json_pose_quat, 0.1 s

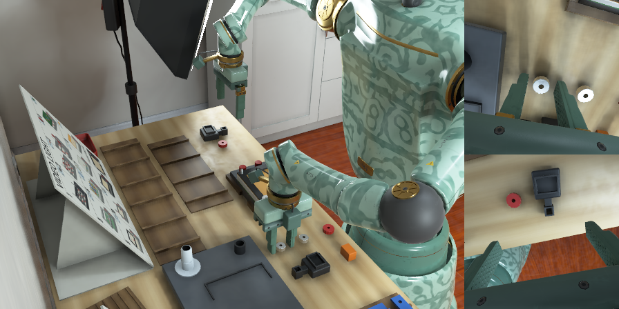R 343 -365 103, 1 -1 -100, 3 -100 1, 108. L 431 92 18, 0 0 -100, -100 -3 0, 34. Base. Camera 869 811 825, -34 -75 -57, -91 42 -1
{"right": {"position": [0.343, -0.365, 0.103], "rotation": [0.003, 1.000, 0.014, 0.006], "gripper": 0.108}, "left": {"position": [0.431, 0.092, 0.018], "rotation": [0.001, -0.719, 0.695, 0.002], "gripper": 0.034}, "base": [0.000, 0.000, 0.000]}

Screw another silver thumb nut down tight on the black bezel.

{"left": {"position": [0.432, 0.092, 0.018], "gripper": 0.010}}
